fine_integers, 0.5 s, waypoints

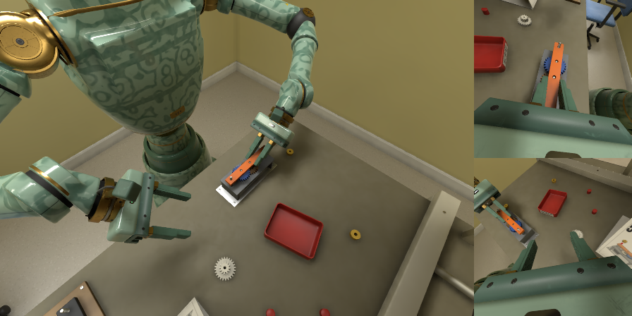R 495 -224 178, 48 56 -67, 77 -64 1, 66. L 468 29 78, -1 -76 -65, -100 1 0, 21. Base. Camera 677 -265 588, -39 42 -82, 73 68 0
49471,-22418,17832,-23558,-11026,-10520,6600,46818,2946,7780,16916,-17162,7905,2116,0,0,0

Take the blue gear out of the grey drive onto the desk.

49459,-22432,17833,-23558,-11027,-10520,6600,46727,3938,11500,17004,-17097,7955,1521,-5,-4,-2
